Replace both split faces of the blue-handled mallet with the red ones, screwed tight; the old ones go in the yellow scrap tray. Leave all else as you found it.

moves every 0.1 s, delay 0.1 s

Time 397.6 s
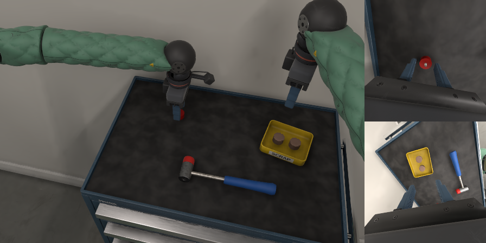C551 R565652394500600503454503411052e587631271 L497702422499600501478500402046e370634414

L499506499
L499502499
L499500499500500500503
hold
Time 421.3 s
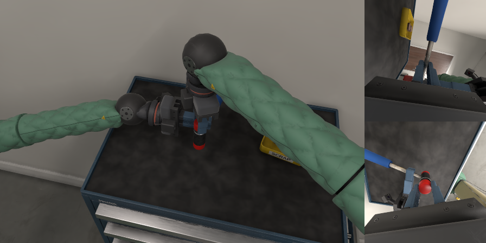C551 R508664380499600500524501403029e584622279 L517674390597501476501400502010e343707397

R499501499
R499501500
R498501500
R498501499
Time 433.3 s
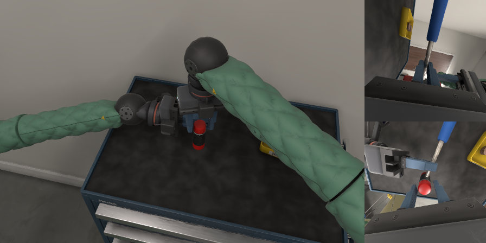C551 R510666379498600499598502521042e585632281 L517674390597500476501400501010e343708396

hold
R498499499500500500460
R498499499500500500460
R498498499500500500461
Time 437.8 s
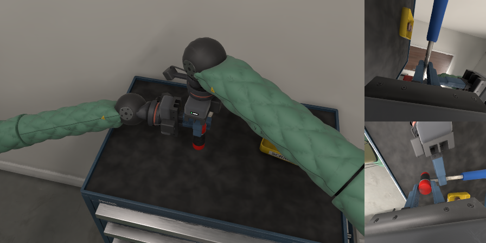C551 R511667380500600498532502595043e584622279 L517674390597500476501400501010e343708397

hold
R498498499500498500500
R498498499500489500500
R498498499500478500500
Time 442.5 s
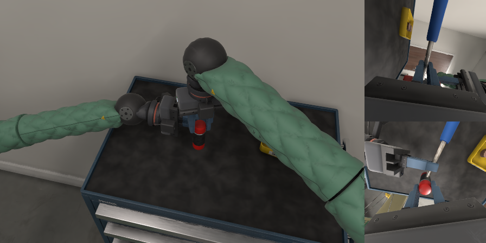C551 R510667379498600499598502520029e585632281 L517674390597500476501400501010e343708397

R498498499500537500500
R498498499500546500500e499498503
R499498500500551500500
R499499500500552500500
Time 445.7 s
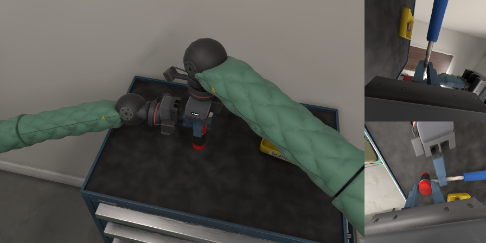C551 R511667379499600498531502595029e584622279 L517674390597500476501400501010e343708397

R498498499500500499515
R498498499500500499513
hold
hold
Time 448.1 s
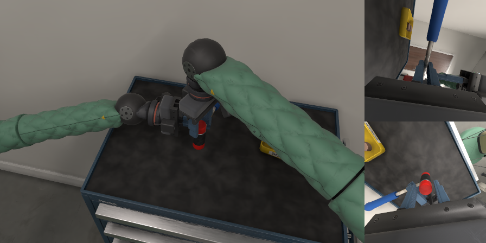C551 R509667381500600501456501410042e585629280 L517674390597500476500400501010e343708396

R498498500501448500500e499505503
R498498499500447500500
R498498499500447500500
R498497499500448500500e499505504
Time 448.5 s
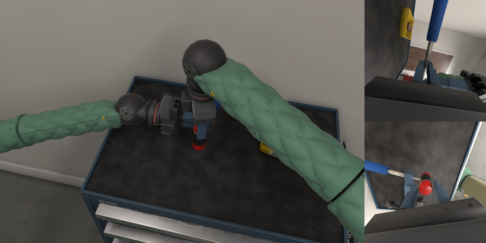C551 R509667380499600501527502404042e585630280 L517674390597500476501400502010e343708397

R498499499500447500500
R499498500500448500500
R498499500500446500500e499505505
R498499499500447500500
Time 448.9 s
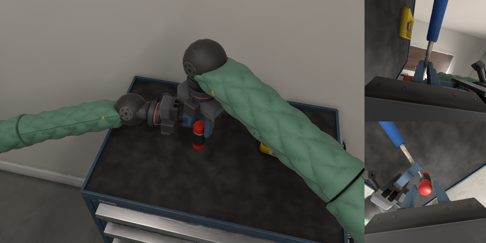C551 R509667379498600501585502448042e585631280 L517674390597500476501400501010e343708397

R498498499500449500500
R499499499500457500500
R499498499500469500500
R499498499500483500500
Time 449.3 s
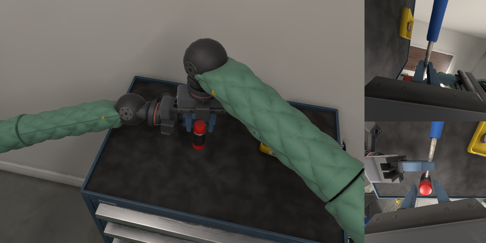C551 R510667379498600499599502511042e585633280 L517674390597500476501400501010e343708396

hold
hold
hold
R498498499500500499460
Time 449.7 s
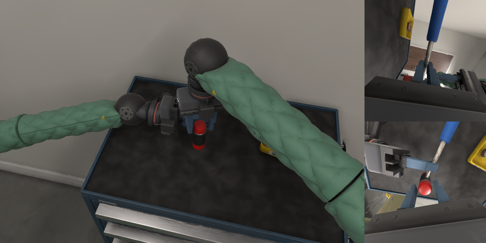C551 R510667379498600499598503521042e585633281 L517674390597500476501400501010e343708396

R498498499500500499460
R498498500501500500460
R498499500501500500490
R499499499500500500490
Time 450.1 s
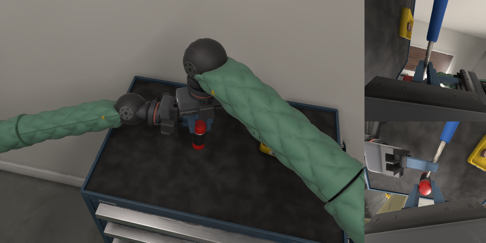C551 R510667379498600499598502521029e585633281 L517674390597500476501400501010e343708396

R499498499500500500490
hold
hold
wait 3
R498498499500510500500e499499503
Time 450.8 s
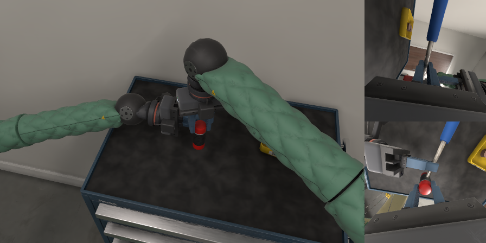C551 R510667379498600499598502521029e585633281 L517674390597500476501400501010e343708396

R498498499500523500500
R498498499500536500500
R498499499500546500500
R498498499500552500500e499497502
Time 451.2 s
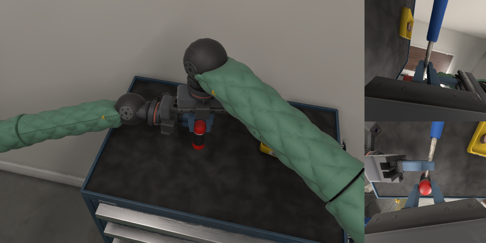C551 R510667379498600499599502484029e585632280 L517674390597500476501400501010e343708396

R499498499500552500500
R499498499501553500500
R498498500501553500500
R498498499501552500500e499500503
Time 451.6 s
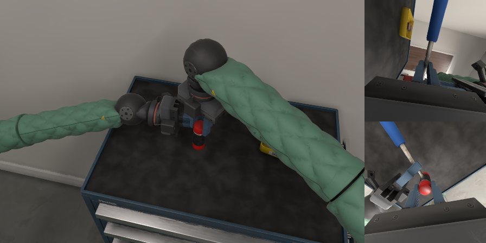C551 R509667379498600501561502421029e585630280 L517674390597500476501400501010e343708397

R498498500500553500500
R499498500501553499500e499497503
R499500499501552499500
R499498499501552499500
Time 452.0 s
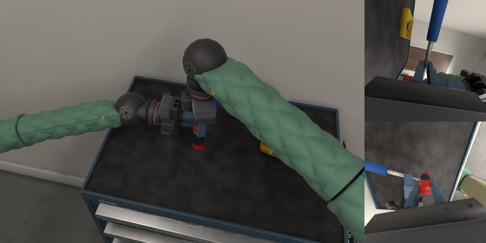C551 R509667380500600501491501400029e585629280 L517674390597500476500400501010e343708396

R499498500501552499500e499498503
R499498500501553499500
R498498500501553499500
R498498499501553499500e498497504 L498497498500500500500
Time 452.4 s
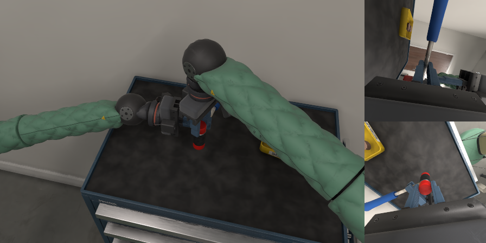C551 R509667381501600501426501433029e585628280 L517674390597500476500400501010e343708396

R499499499501553499500
R499499500501552499500
R499498500501553499500
R499499500500553499500e498498505
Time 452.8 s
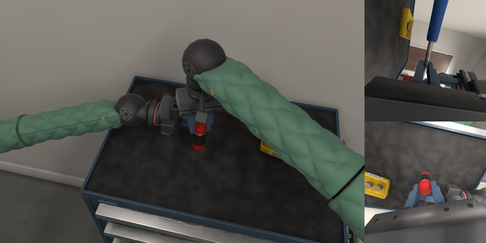C551 R510667381501600500400501501029e584626280 L517674390597500476500400501010e343708397

R499499499500553499500
R499498499500553499500
R499498499500553499500
R499499500500553499500e498496505
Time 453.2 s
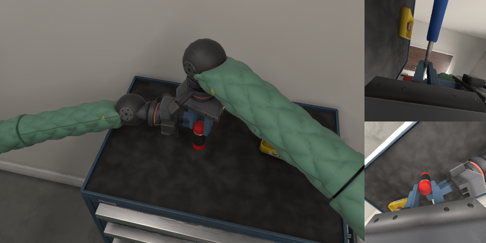C551 R511667381501600499427501568029e584625279 L517674390597500476500400502010e343708397

R498499500500553499500
R498499499500553499500
R498500499500552499500 L498497498
R499499499500542499500e498498504
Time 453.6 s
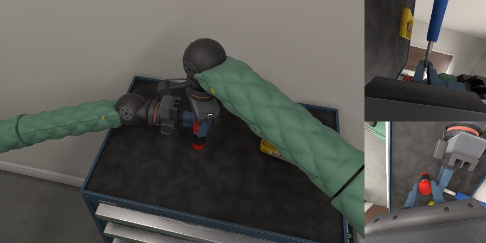C551 R511667380500600498493502600029e584623279 L517674390597500476501400502010e343708396

R499499499500532499500
R499499499500517500500
hold
hold
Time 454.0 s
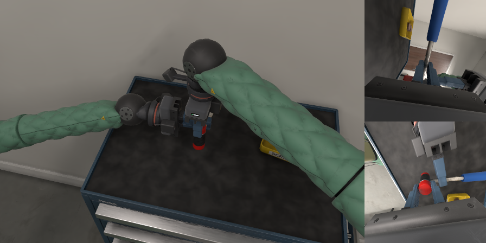C551 R511667379499600498531502595029e584622279 L517674390597500476501400501010e343708397

R498499499500500499515
R498499499500500499513
hold
hold
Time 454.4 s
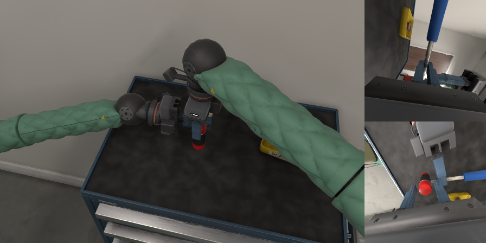C551 R511668379500600498531502595044e584622279 L517674390597500476501400502010e343708397

R499498499500498500500
R499498499500489500500
R499498500500478500500
R498498500500465500500
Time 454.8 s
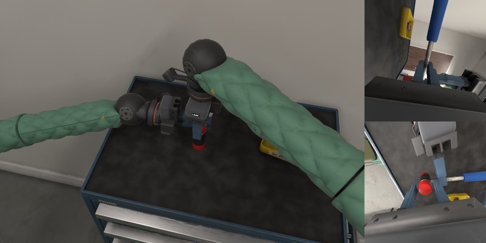C551 R511667379500600498521502598042e584623279 L517674390597500476501400502010e343708397

R498498500500454500500e499505506
R498498499500449500500
R499498499500447500500
R499499499500447500500e499506504
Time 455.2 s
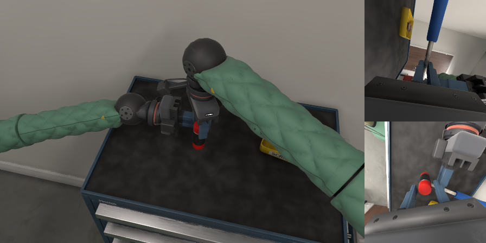C551 R511667381501600498458502591042e584624280 L517674390597500476501400502010e343707396

R498498500500448500500
R498498500500448500500
R498497499501447500500
R499498499501448500500e499503503
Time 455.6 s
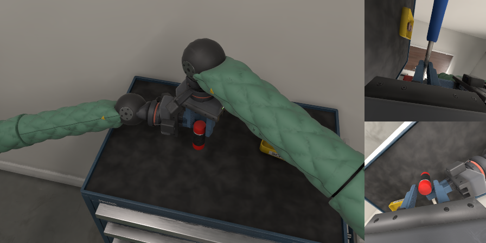C551 R511667382502600499407502538042e584626280 L517674390597500476501400502010e343708397

R499499499500448500500
R498498499500448500500
R498499499500448500500
R499498499500448500500e499506504
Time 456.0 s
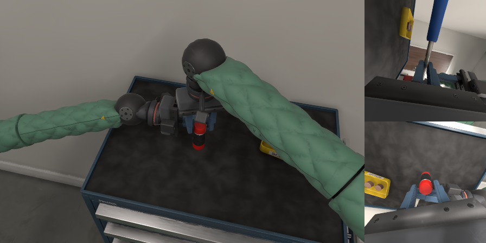C551 R510667381501600501406501466042e585627280 L517674390597500476501400502010e343708397

R499498499500447500500
R498498499501447500500
R498499499501447500500e499506504
R498498499500448500500
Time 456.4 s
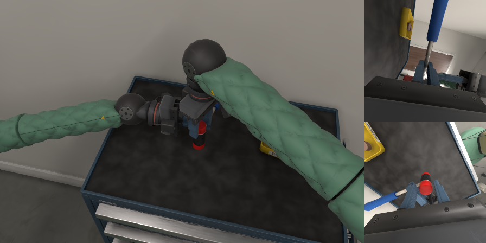C551 R509667381500600502455502411042e585629279 L517674390597500476501400502010e343708397

R498498499500448500500
R498499499500447500500e499507504
R499499500500447500500
R499498500500448499500
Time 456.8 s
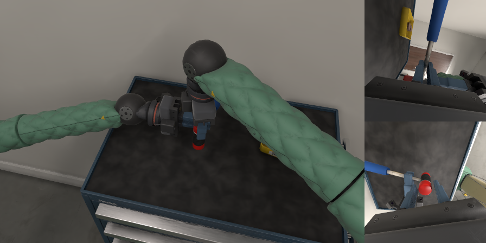C551 R509667380499600502527502404042e585630280 L517674390597500476501400502010e343708396

R498498499500447500500e498503505
R497498499500447500500
R498498499500447500500
R498498499500447500500
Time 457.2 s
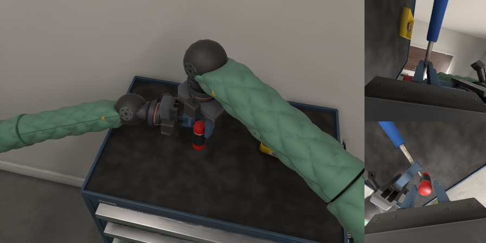C551 R509667379498600500585502448042e585631280 L517674390597500476501400502010e343708397

R499499499500448500500e499504504
R499499499500458500500
R499498499500470500500
R498499499500483500500
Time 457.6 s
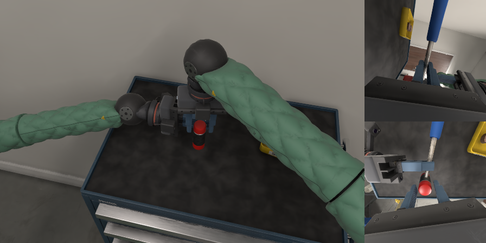C551 R510667379498600499599502511042e585632280 L517674390597500476501400502010e343708397

hold
hold
hold
R499498499500500500460
R499498499500500500460
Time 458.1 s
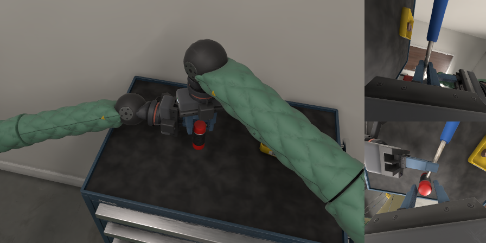C551 R510668379498600499598502521042e585632280 L517674390597500476501400502010e343708397

R498498499500500500460
R498498499500500499463
hold
hold
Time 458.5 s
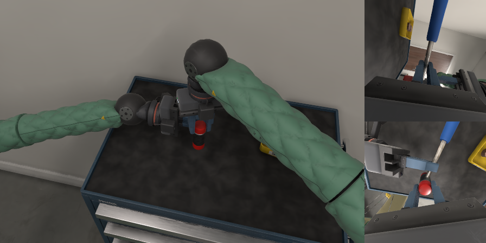C551 R510668379498600499598502521030e585632280 L517674390597500476501400502010e343708397

hold
R499498499501500500500
hold
hold
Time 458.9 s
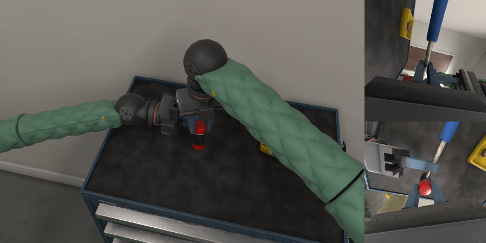C551 R510668379498600499598502521030e585632280 L517674390597500476501400501010e343708397

hold
R498498500500511500500
R498498500500523500500
R499498500500537500500
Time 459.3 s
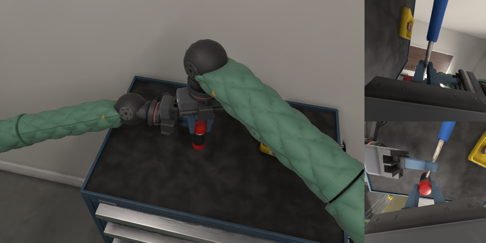C551 R510667379498600499600502506030e585632280 L517674390597500476501400502010e343708397

R498498500500543499500e499498504
R498498500500537499500
R498498499501526500500
R499500499501520500500
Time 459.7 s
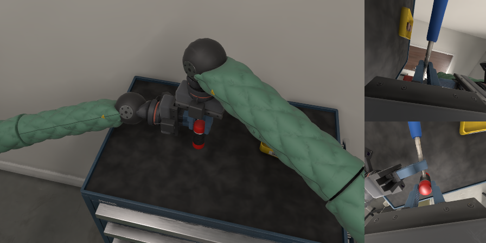C551 R509667379498600500590502457030e585631280 L517674390597500476501400502010e343707396

R499497500500493500500 L499496499501500499500
hold
hold
R498498499
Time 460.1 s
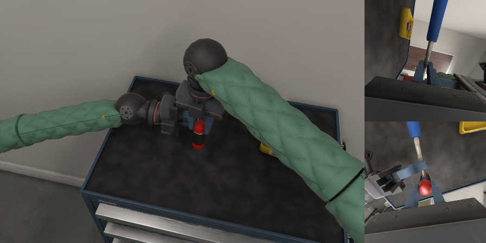C551 R509667379498600500593502463030e585632280 L517674390597500476501400502010e343707396

hold
R498498499500500499515
R498498499500500499512
hold
hold
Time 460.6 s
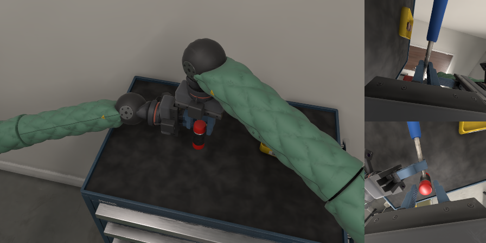C551 R509667379499600500593501463042e585632281 L517674390597500476501400502010e343708396

R499498499500497500500
R499498499500489500500
R499498499500480500500e499501503
R498498499500471500500
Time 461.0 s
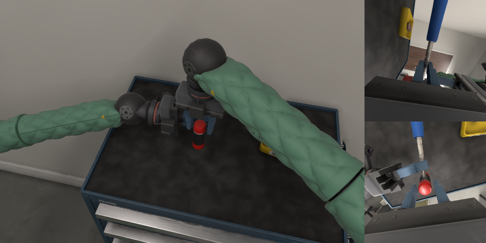C551 R510667379499600499597501477042e585631281 L517674390597500476501400502010e343707396

R498498499500465500500
R498498499500462500500
R498497499500466500500
R498497499500473500500e498500505
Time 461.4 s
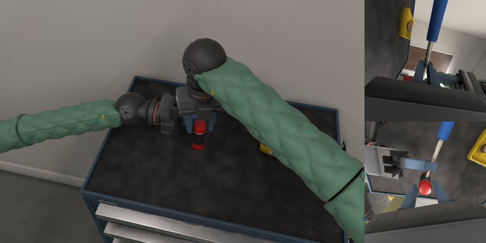C551 R510667379499600499596501526042e585633281 L517674390597500476501400502010e343708396

R498498500500482500500
R499498500500491500500
hold
hold
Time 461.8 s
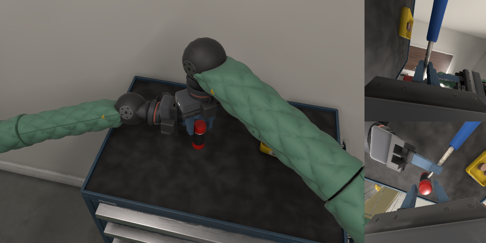C551 R510667379499600498591502542042e585632281 L517674390597500476501400502010e343707396

R498498499500501500460
R498498499500501500460
R498498499500500499460
R498498499500500499490
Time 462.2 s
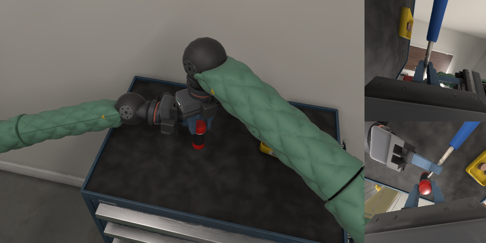C551 R510667379499600498591502542030e584632281 L517674390597500476500400501010e343708396

R498498499500500500490
R499498499500500500490
hold
hold
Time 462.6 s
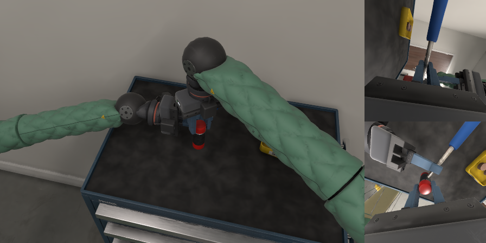C551 R510667379499600498591502542030e584632281 L517674390597500476500400501010e343707396

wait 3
R498498499501507500500
R498498499501516500500
R498498499500526500500
R499498499500533500500
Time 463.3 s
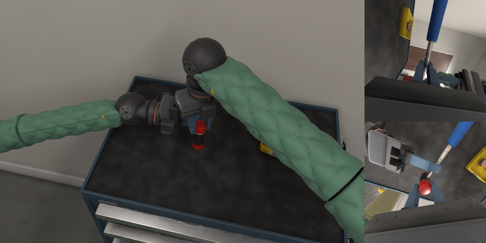C551 R510667379499600499596501528030e585632281 L517674390597500476501400501010e343707396

R499498499500537500500
R499498499500538500500e499499502
R498498499500537500500
R498498499500538499500
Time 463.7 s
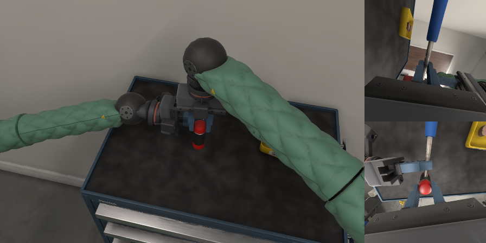C551 R510667379498600499597502477030e585631281 L517674390597500476501400501010e343708397

R498497500501537499500 L498496499
R498498499501537500500
R499498499501538500500e499498502
R499498499500538500500
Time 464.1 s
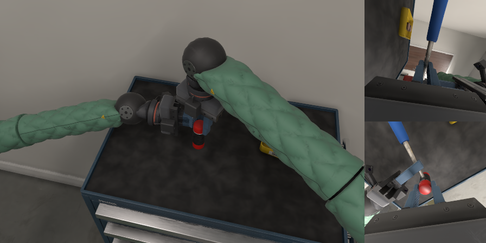C551 R509667379498600500572501430030e585630280 L517674390597500476501400501010e343707396

R499497499500537500500
R498498499501537500500
R499498499501538499500
R499498499501538499500
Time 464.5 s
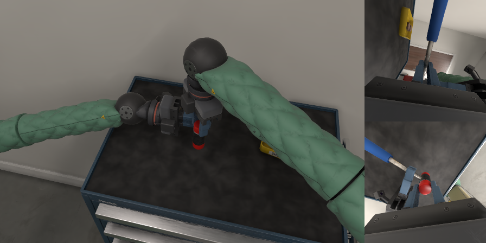C551 R508667380498600501526501404030e585630280 L517674390597500476501400501010e343707396

R499498499500537500500e499499503
R499497499501537500500
R499497499501538499500
R499499499500538499500
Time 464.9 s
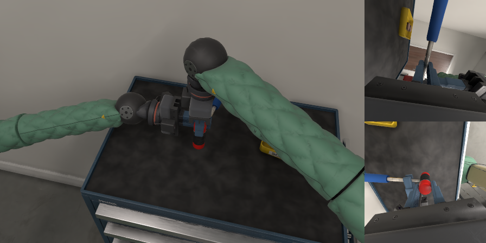C551 R509667381499600501474501403030e585629280 L517673390597500476500400501010e343707396

R499498500500538499500e499498503
R499498500501537499500
R499498499501538499500
R499497499501537499500
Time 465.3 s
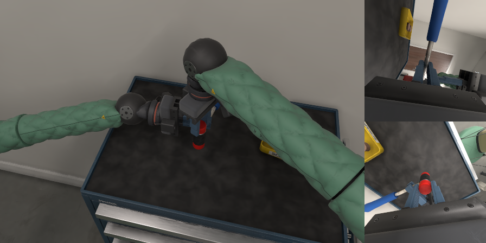C551 R509667381500600501429500430030e585628280 L517674390597500476500400501010e343708396

R499497499500538499500
R498497499500537499500e499497504
R499498499501537499500
R499497499501538499500
